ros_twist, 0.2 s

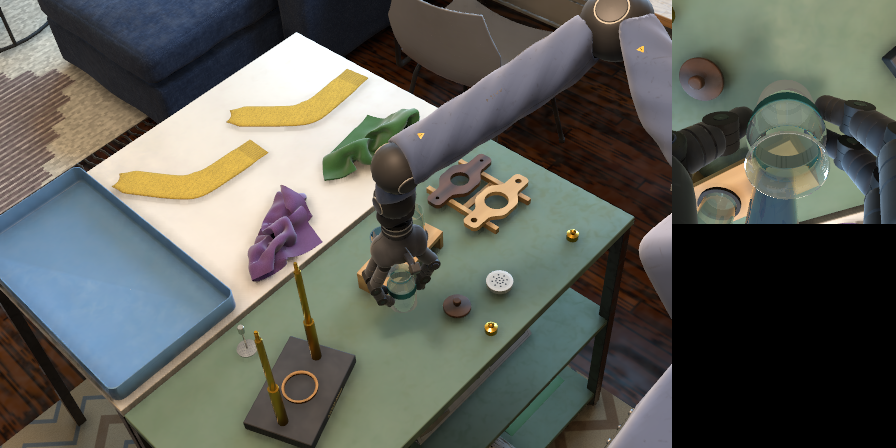R 728 -10 125, 1 0 -100, 28 96 0, 48, tips 0 -36 176, 15 34 178, -15 36 178. Camera -234 614 1576, 60 -31 -73, -56 -82 -11

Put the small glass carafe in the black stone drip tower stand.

twist: {linear: {x: -0.001, y: 0.026, z: 0.196}, angular: {x: 0.00, y: 0.00, z: 0.00}}
gripper: {position: 0.033}
thumb: {thumb_x: 0.000, thumb_y: 0.000, thumb_z: 0.000}
index: {index_x: 0.000, index_y: 0.000, index_z: 0.000}
middle: {middle_x: 0.000, middle_y: 0.000, middle_z: 0.000}
